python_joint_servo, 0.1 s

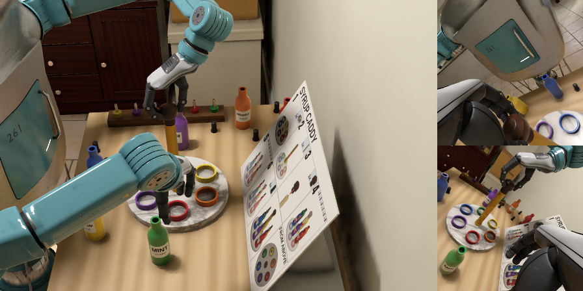R joints 92 43 -76 89 110 -72 -40, 509 -146 247, 0 0 -100, 11 99 0, 59, tips 15 10 124, 21 84 125, 4 84 125. L joints 107 32 -96 87 137 -89 -89, 418 114 261, -1 0 -100, 80 60 -1, 33, tips 14 -21 124, 23 -69 125, 6 -69 125. Torso joints 324. Base. Camera 789 -874 1026, -20 74 -64, 97 23 -4
right.servo_j([1.607, 0.750, -1.328, 1.553, 1.914, -1.250, -0.694])
right.gripper.move(0.059)
right.move_thumb(0.015, 0.010, 0.124)
right.move_index(0.021, 0.084, 0.125)
right.move_middle(0.004, 0.084, 0.125)
left.servo_j([1.873, 0.559, -1.680, 1.516, 2.383, -1.557, -1.550])
left.gripper.move(0.033)
left.move_thumb(0.014, -0.021, 0.124)
left.move_index(0.023, -0.069, 0.125)
left.move_middle(0.006, -0.069, 0.125)
torso.move(0.324)
base.move(0.000, 0.000, 0.000)

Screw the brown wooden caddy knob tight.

right.servo_j([1.607, 0.748, -1.328, 1.552, 1.914, -1.250, -0.693])
right.gripper.move(0.060)
left.servo_j([1.874, 0.561, -1.681, 1.512, 2.380, -1.562, -1.551])
left.move_thumb(0.014, -0.020, 0.124)
left.move_index(0.023, -0.070, 0.125)
left.move_middle(0.005, -0.069, 0.125)
